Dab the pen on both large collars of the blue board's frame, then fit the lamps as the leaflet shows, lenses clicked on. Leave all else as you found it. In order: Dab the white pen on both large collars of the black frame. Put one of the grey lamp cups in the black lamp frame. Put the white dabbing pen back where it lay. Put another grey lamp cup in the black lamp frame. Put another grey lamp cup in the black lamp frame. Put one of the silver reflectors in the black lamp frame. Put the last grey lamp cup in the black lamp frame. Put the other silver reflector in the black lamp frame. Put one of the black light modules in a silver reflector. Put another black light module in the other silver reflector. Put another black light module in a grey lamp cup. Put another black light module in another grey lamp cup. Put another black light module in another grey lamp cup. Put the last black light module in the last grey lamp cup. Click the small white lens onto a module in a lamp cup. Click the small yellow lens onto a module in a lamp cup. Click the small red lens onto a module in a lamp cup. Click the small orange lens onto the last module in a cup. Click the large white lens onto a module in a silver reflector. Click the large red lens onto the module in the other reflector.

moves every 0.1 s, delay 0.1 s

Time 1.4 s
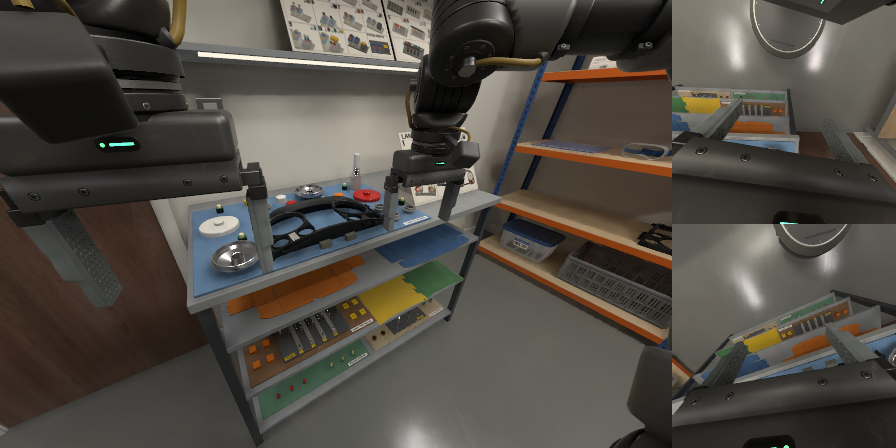C530 R538558341500600500405500468110e589492305 L469541286500600500405500468110e418481250 E481529

hold
R500498500 L500498500
R500493500e500493500 L500493500e500493500
R500486500e500486500 L500487500e499486501
R500480500e501480500 L500480499e499480501
R500476500e499477499 L500475499e502477498
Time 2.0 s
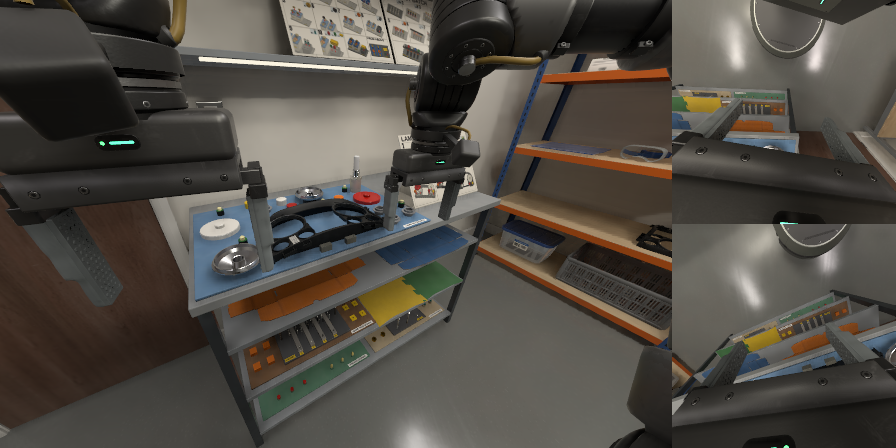C530 R538557341500600500405500468110e589492305 L469541286500600500405500468110e418481249 E481529

R500472500e498475498 L500471500e504474494
R500474499e499477499 L500475500e502476498
R500475499e499477499 L500476500e502476497
R500479500e500478500 L500479500e500479501
R500480500e500479500 L500479500e500479501
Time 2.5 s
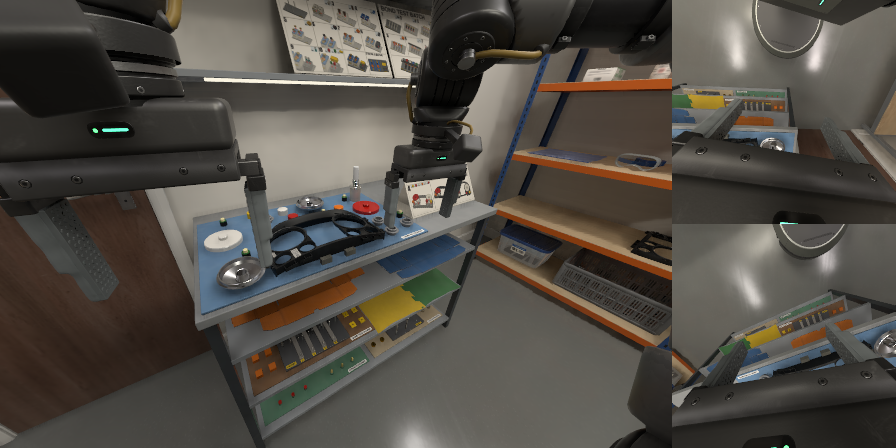C530 R538556341500600500405500468110e589491304 L469540286500600500405500468110e419480248 E481529

R500479500e500479501 L500479500e500479500
R500478500e500478500 L500478500e500478499
R500479500e500479500 L500479500e499479502
R500479499e500479500 L500479500e499479501
R499479500e500479501 L500479500e499479501
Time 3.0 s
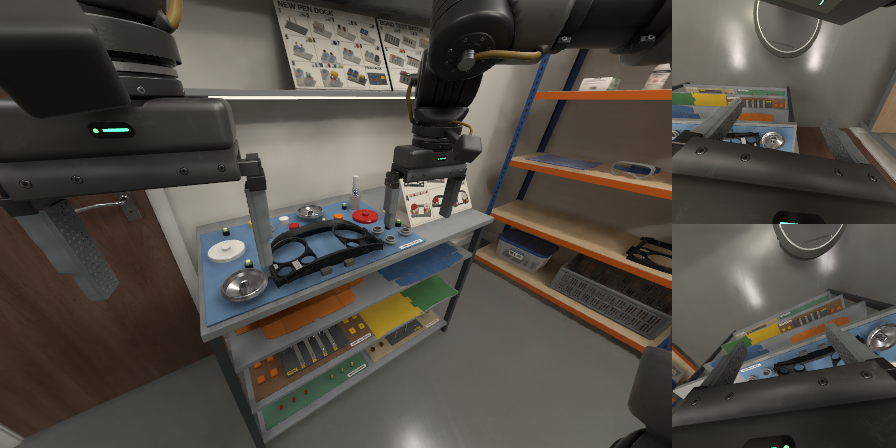C530 R538556341500600500405500468110e589491304 L469540286500600500405500468110e419481248 E481529

R500478500e500478500 L500478500e500478499
R500478500e500478500 L500478500e499478501
R500482500e502480502 L500482500e497480504
R500489500e503485503 L499489500e495485505
R500495500 L499495500e497493503
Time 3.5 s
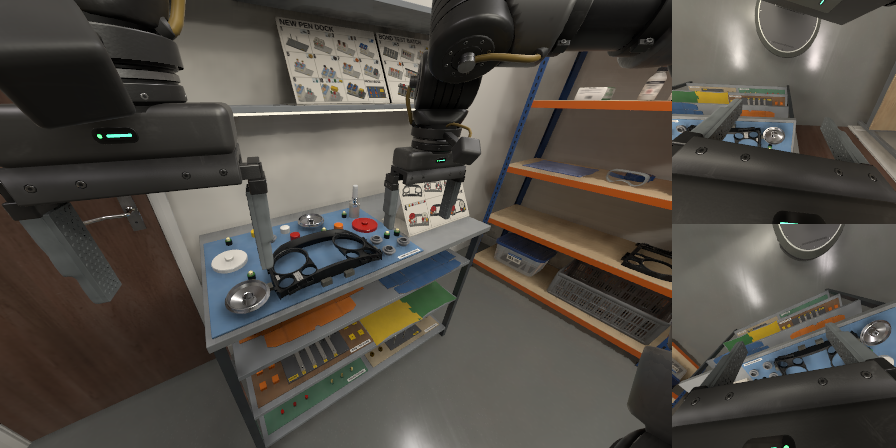C530 R538557341500600500405500468110e589492305 L469541286500600500405500468110e418481250 E481529

hold
hold
hold
hold
R500500500500498500460 L499500500500499500460
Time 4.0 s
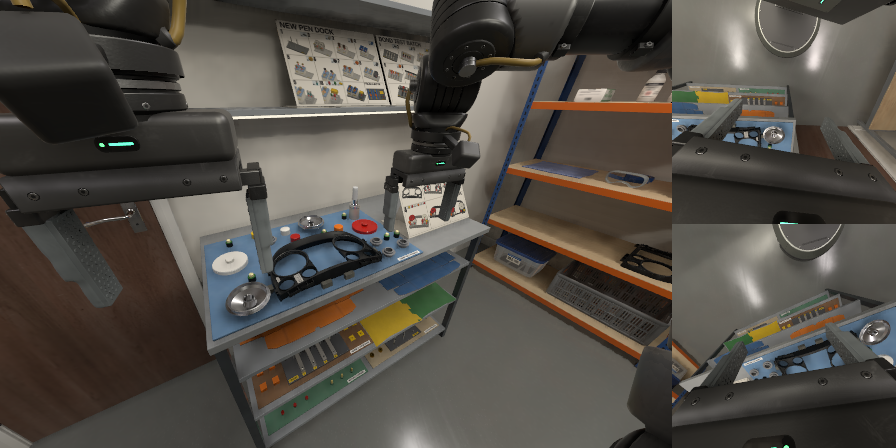C530 R538557341500600500405500468110e589492305 L469541286500600500405500468110e417481250 E481529

R501503500500491500460e499496495 L494504501499493500460e494500498
R502505499499481500460 L488507501499486499460e488501496
R502507498499469499460e500496494 L481511501498478499460e481502492
R503509498499461499470e500498497 L476514501498472498473e477502489
R504511498499456499500e501499498 L473517502497467498500e473503488
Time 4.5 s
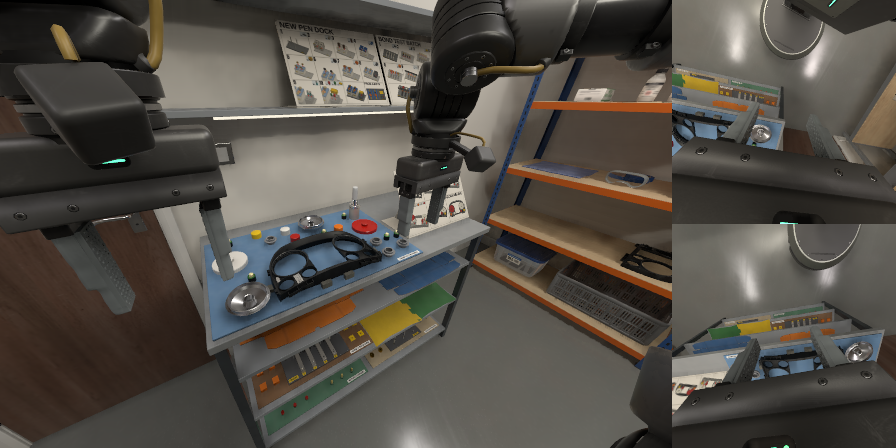C530 R539561340501600499426500433066e589491303 L462546287501600498419500442054e411482247 E481529

R504512498499454498500e501500499 L472517503497466497500e468509495
R505513498499452498500e501502502 L471518503498465497500e464515501
R505513498499452498500e503503503 L471518503498465497500
R504513498500452498500e504503502 L471519503499465497500
R504512498500452498500e504501499 L471518502499465497500
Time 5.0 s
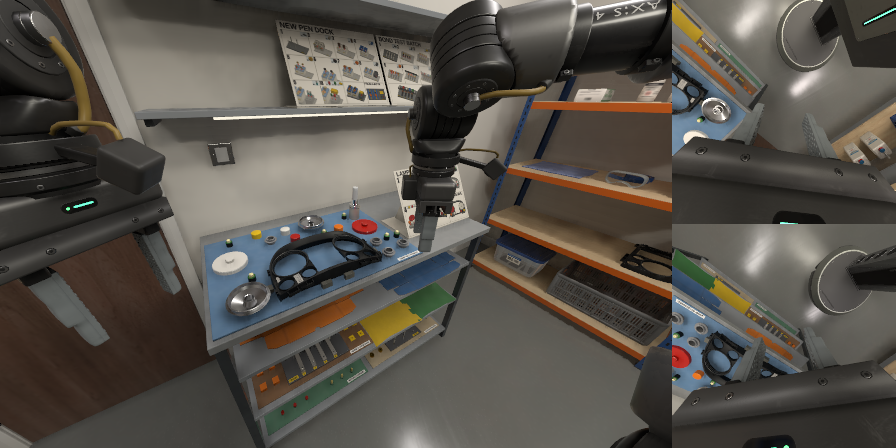C530 R541567339505600500499500400054e591492303 L448555288509600497467500406054e393490246 E481529

R505512497500451498500e505501498 L471518502500465496500
R505512497501452498500e508503499 L471518502500465496500
R505512497502453498500e511506502 L472519502500466496500
R505513498502452498500e514509504 L472520503501465497500
R505513498501453499500e517515508 L472520503501465497500
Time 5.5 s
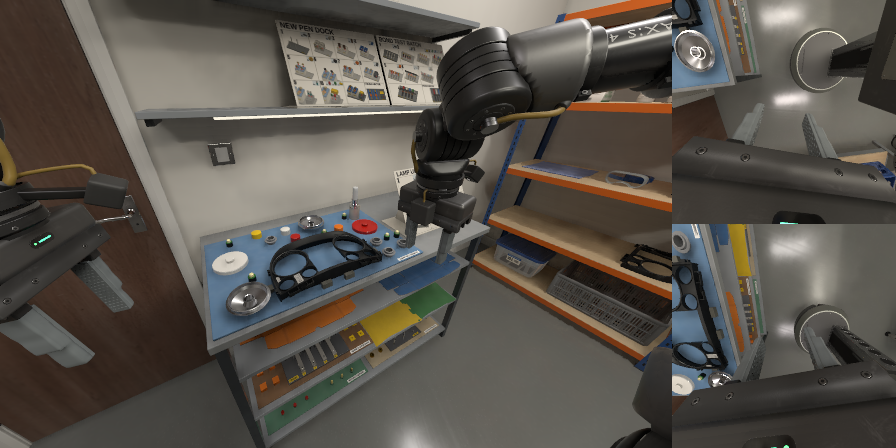C530 R544574338506600507576500435054e595494304 L433565289516599505529500404054e375501242 E481529

R505513498501453499500 L472520503501465497500
R505513498502453499500 L472521502502466497500
R505513498502452500500 L472522502503466498500e481514482
R505512497502454500500 L473522502503467498500e486508481
R505511497502458500500e521521507 L476521502502470498500e489508486
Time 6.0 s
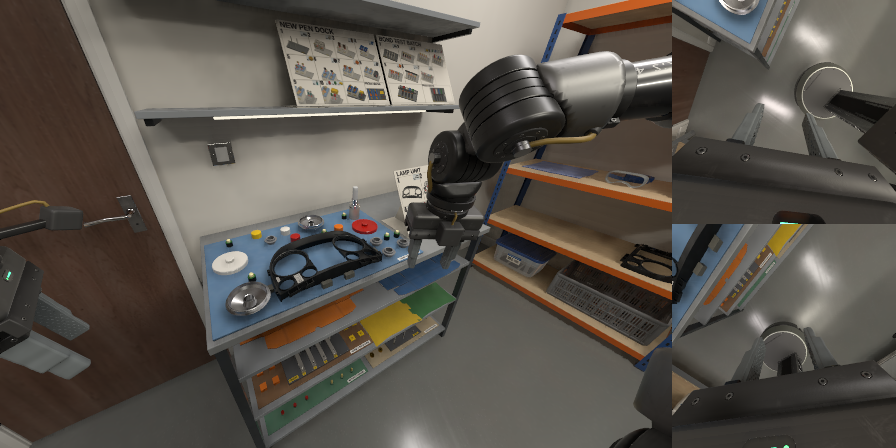C530 R546581337499599512599500512054e605501306 L419576291514598517578500438054e364510234 E481529

R504510498501467501500e518520507 L483520501502479499500
R503508500501477501500e513514503 L490519501501488500500
R501505501501487500500e506506501 L496513501
R500503499500494500500 L499506500
hold
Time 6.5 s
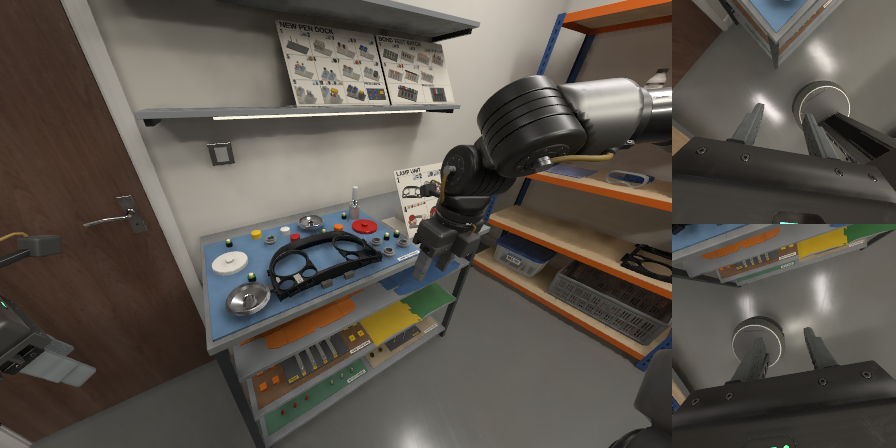C530 R547584337493599512588500548054e611507308 L414584291511597522590500456054e361514233 E481529

hold
hold
hold
hold
B500500496
R500500500 B500500486
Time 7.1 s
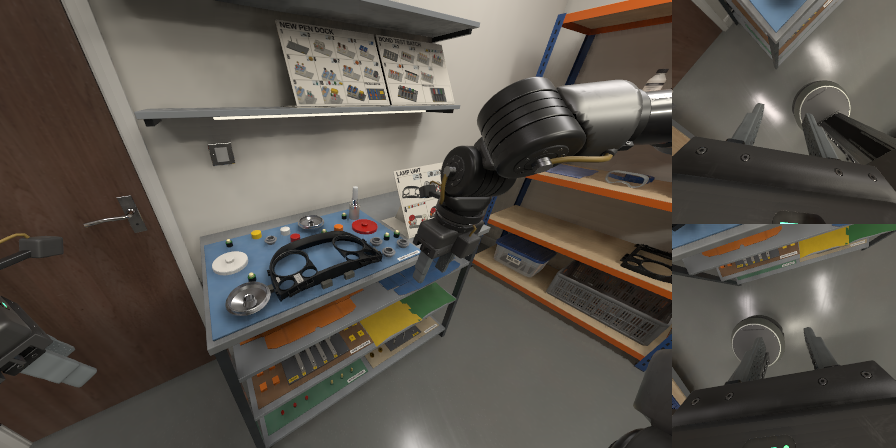C530 R547584336493599512588500548054e611508308 L414584291511597522590500455054e361514233 E481529

L500500500 B500500470
L501500501 B500500455
R503500500 L502500501 B500500443
B500500435
B500500430
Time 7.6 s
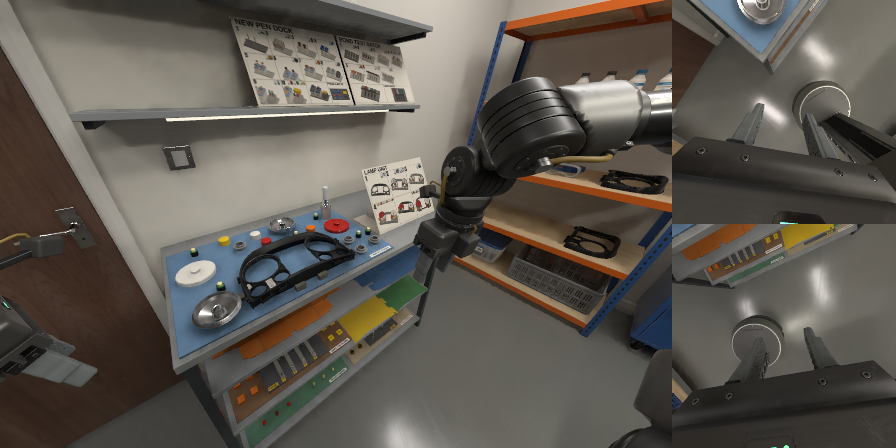C530 R548584336493599512588500548054e611508308 L414584291511597522590500455054e361514233 E481529

L501499500 B500500428
B500500430
L500500500 B500500435
B500500446
B500500457
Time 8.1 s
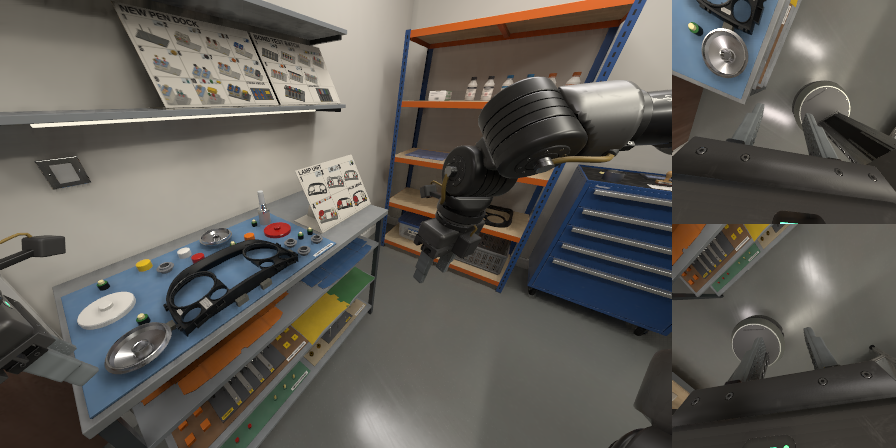C530 R548584336493599512588501548054e611508308 L414584291510597521590500455054e361513234 E481529

B500500472
R498500500 L498500499 B500500487
L498500499 B505500498
R498500500 B514500501
B525500501
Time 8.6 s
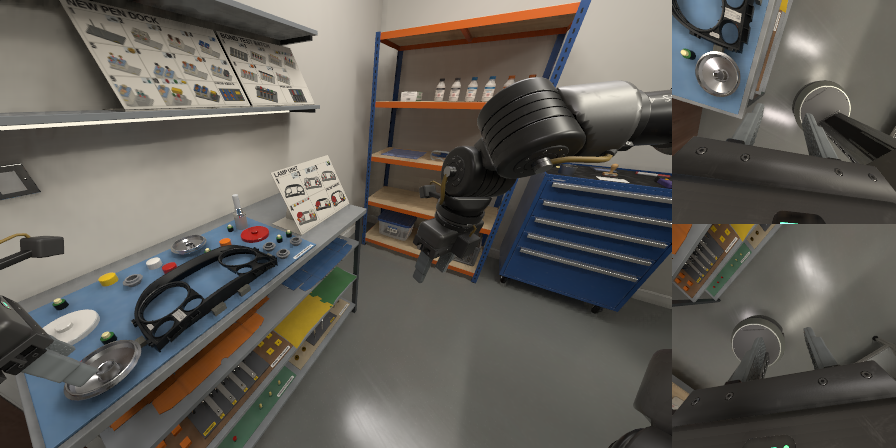C529 R547584337493599512588500548054e610508310 L414584292510597522590500455054e361514235 E481529

B536500500
B545500500
B553500500
B558500500
B563500500
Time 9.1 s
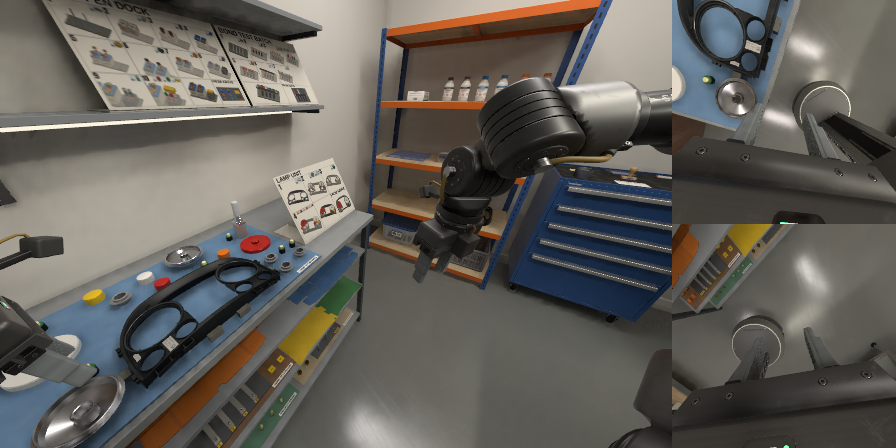C530 R547584337493599512588500548054e611508309 L414584291511597522590500455054e361514234 E481529

B566500500
B568500500
B567500499
B564500499
B559500500
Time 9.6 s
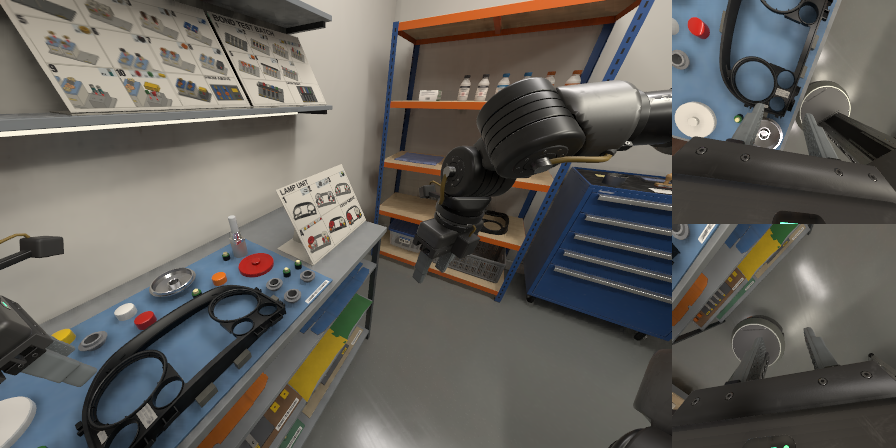C530 R547584336493599512588500548054e611508308 L414584291511597521590500455054e361514233 E481529

B553500500
B545500500
B536500500
B526500500
B515500500
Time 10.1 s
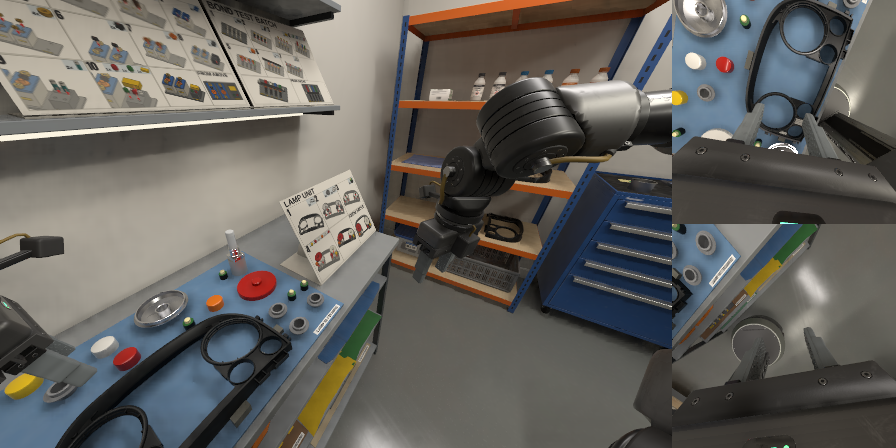C530 R547585336493599511588500548054e611508307 L414584291511597521590500455054e361514233 E481529

B505500502
B500500511
B499500525
R498499500 L499500499 B500500541
L497501500 B500500553
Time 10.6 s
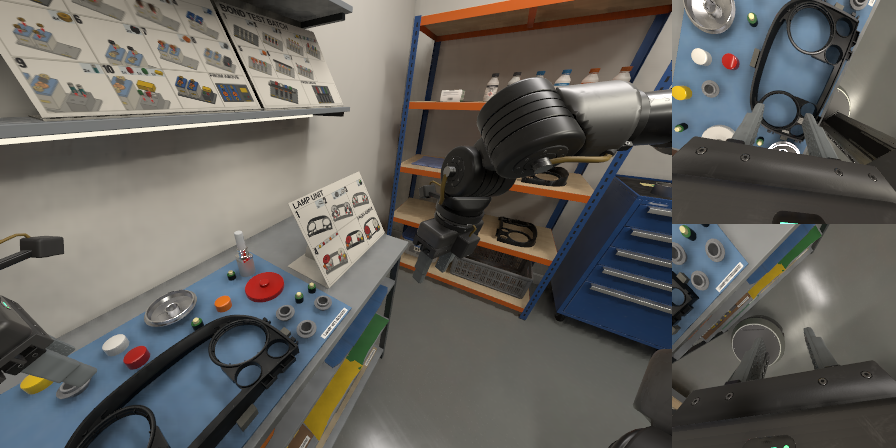C530 R547584337493599512588501548054e610508309 L414584291510597522590500455054e360514234 E481529

B500500563
R499500499 B500500569
B500500572
L500499499500499500500 B500500571
R500500501500499500500 L500500500 B500500569
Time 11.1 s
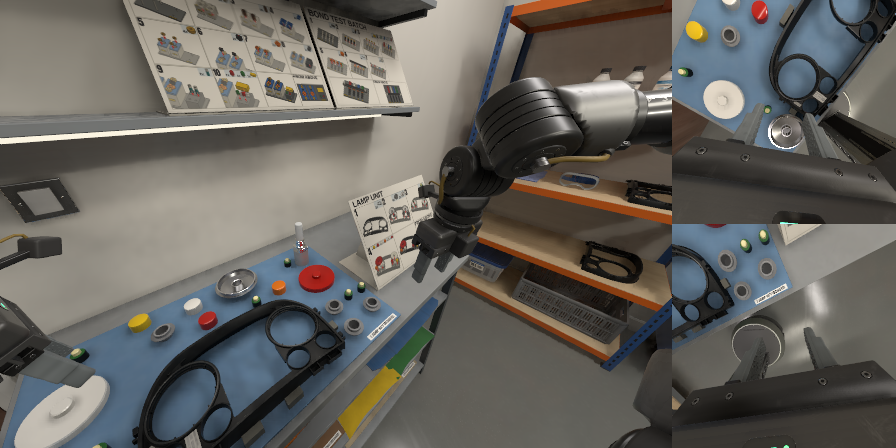C530 R547584337493599512588500548054e610508309 L413584291511597522590500456054e361514233 E481529

B500500561
B500500550
R502500499 B500500537
L502499500 B500500522
hold
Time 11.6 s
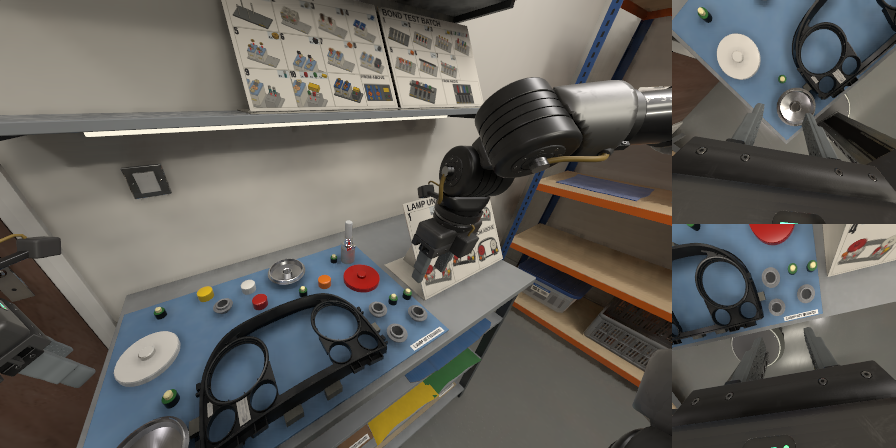C530 R547584337493599512587500549054e611508309 L414584291511597522590500456054e361514233 E481529

R502500500500501500500 L502500501500501500500
L501500501
hold
hold
hold
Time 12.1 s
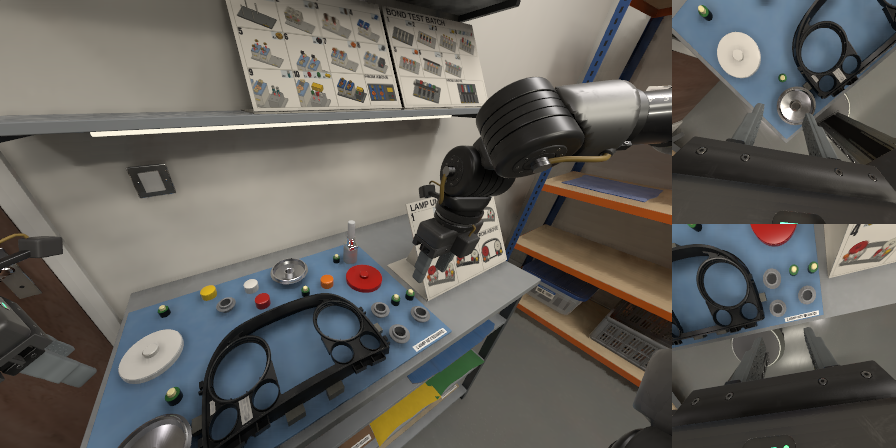C530 R547584337494599512588500548054e611508308 L414584291511597522590500455054e361514233 E481529

hold
hold
E503511
E510532
E517552
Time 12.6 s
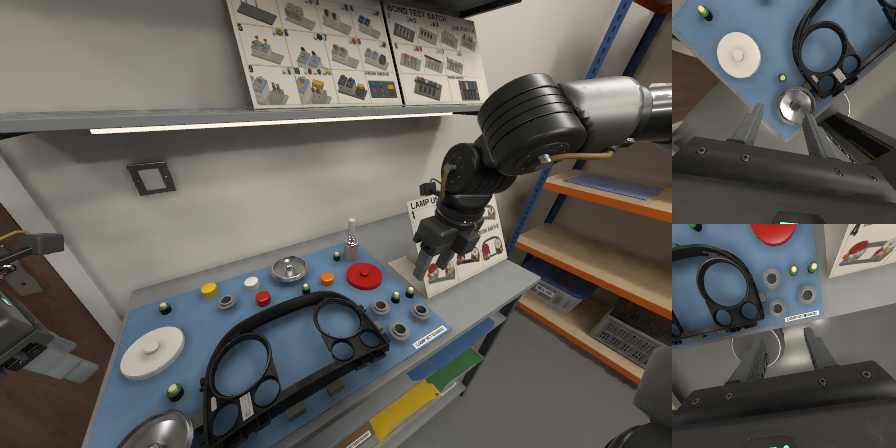C532 R549583336494599512588500547054e611507307 L414583292511597521589500454054e361513235 E482532

E518555
E513539
hold
hold
hold
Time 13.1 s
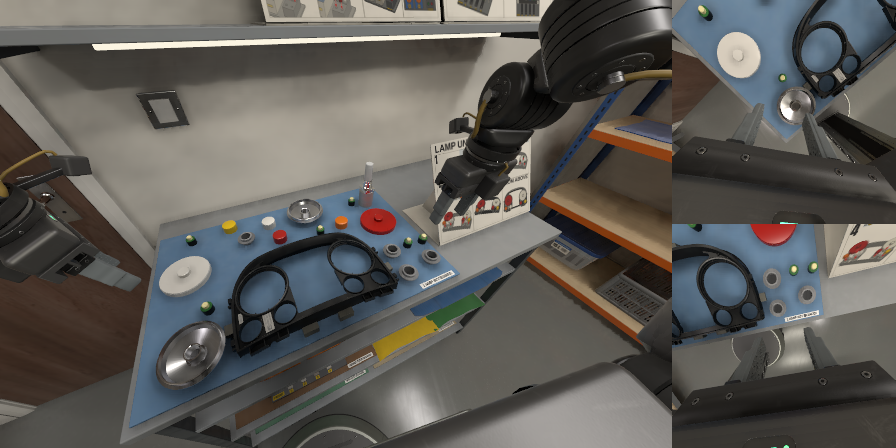C543 R555579333494599512591500541054e616502300 L419579298512597521586500449054e362508244 E486543

hold
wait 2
R498494508501501501500 L502504510500495500496
R494489518503502501500 L504509521501490500500
R489490533505503502500 L506515533501484499500
R486495546507504503500 L506519541502480499500
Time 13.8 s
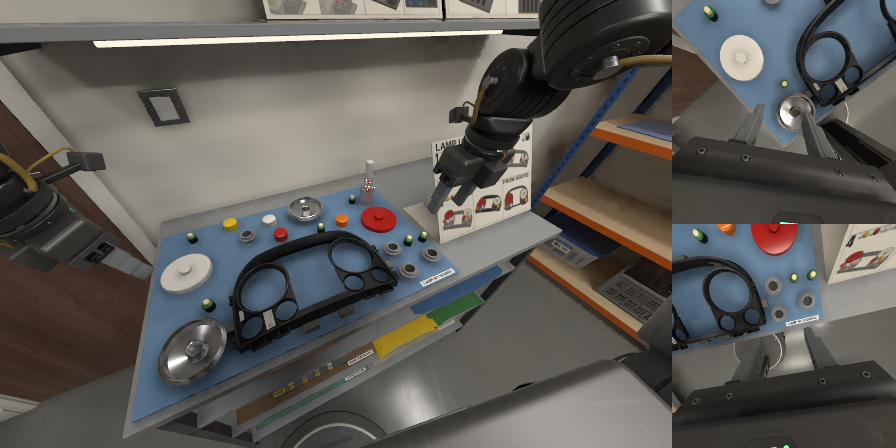C543 R553576340493598516592500539054e613501303 L420582306510597523592500460050e365509252 E486543

R483498555508504503500e480500518 L507522546502478499500
R482499558509505503500e476500519 L508523548502476500500
R482500558510505503500e476502520 L509523548503476500500
R482501558510505503500e476506522 L509523548503476500500
R482502559511505503500 L509523548503476500500
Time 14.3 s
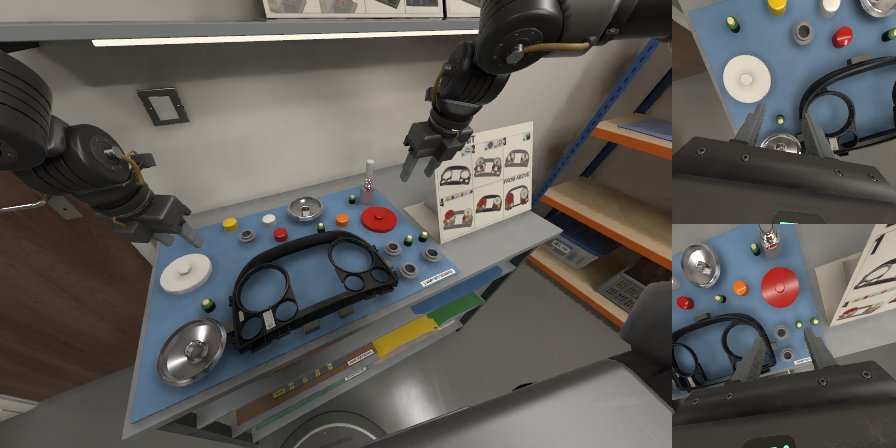C543 R544575369490595531595500531054e601502313 L424593330500596528600500501050e378512273 E486543

R481504559511505503500e477516526 L508524548503476500500e535512539
R481505559510505503500 L508525547503476501500
R482506558510505503500 L508525547503477501500
R482506558511505503500 L509526546502477501500
R482508557511506502500 L508527545502478501500
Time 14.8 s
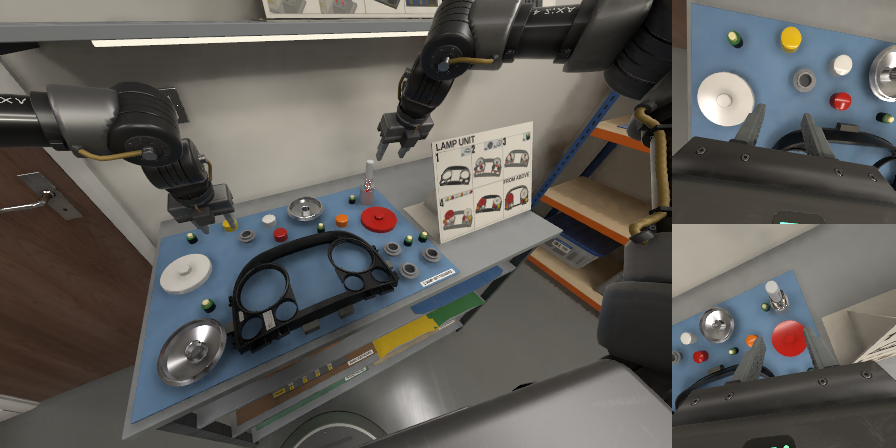C543 R535578398489588547597500523054e588510325 L428606353487595528591500541050e397521293 E486543

R483511553510505502500 L507527541502479501500
R485514547509504502500 L506527536503482501500
R489517532506503501500 L504525524502488501500
R494518517504502501500 L502521512501494501500
R498512505 L500513504
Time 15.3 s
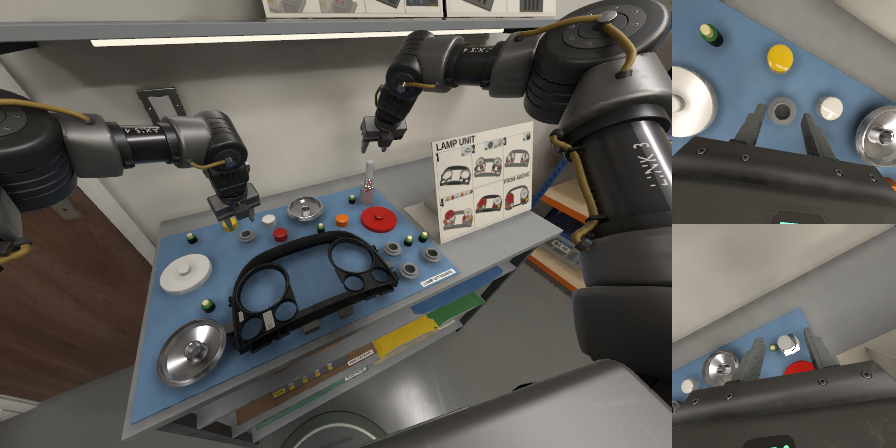C543 R528586418491582557599500516054e576519333 L431619368478594525577501563050e413534303 E486543

R499506500 L500506500
L500502499501500500500
R500501500 L500500500
hold
hold
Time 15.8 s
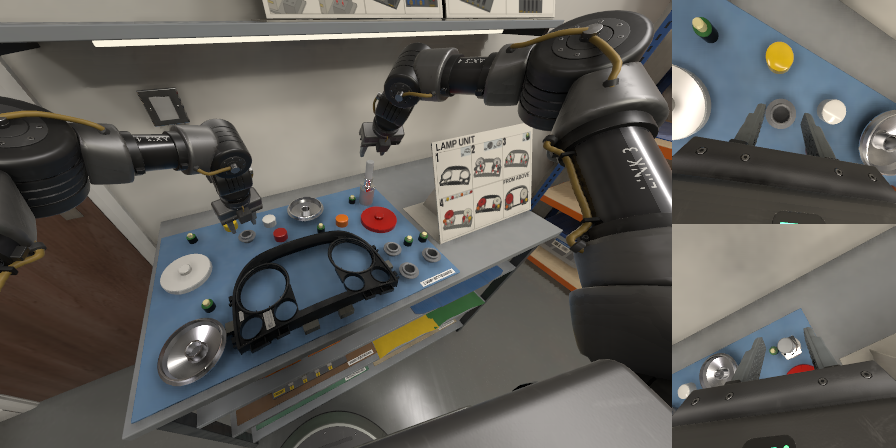C543 R528588419490581558599500516054e576521334 L431621369478594526577500564050e413535304 E486543

hold
R499504498
R498511497
R498523497
R499531499
R500532500e503521508
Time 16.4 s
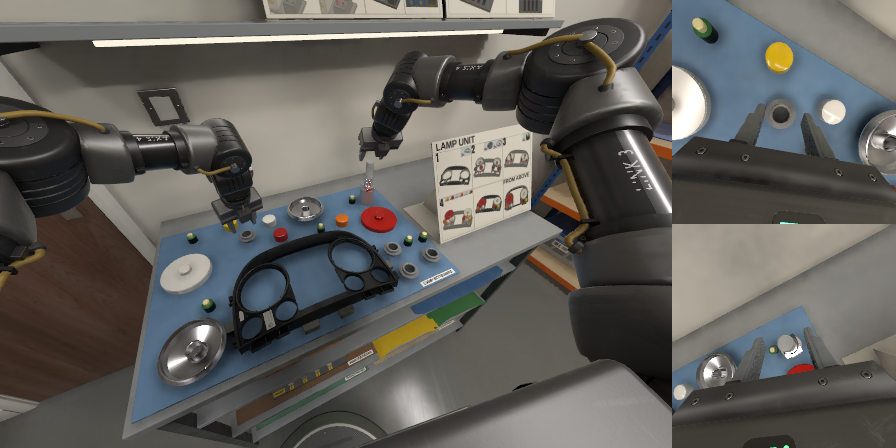C543 R527594418490581558599500516054e577525335 L431621369478594526577500564050e413535305 E486543

R501526500e503519507
R500517500
R499509499
hold
hold
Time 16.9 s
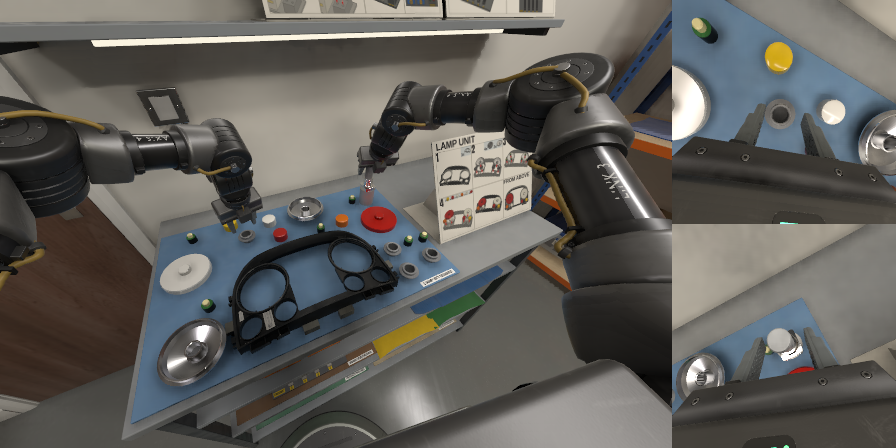C543 R527604418490581558599500516054e578531337 L431621369478594526577500564050e413535304 E486543

hold
R501500500500500500460
R500500500500500500460
R500500500500500500460
hold
R500500500500500500461
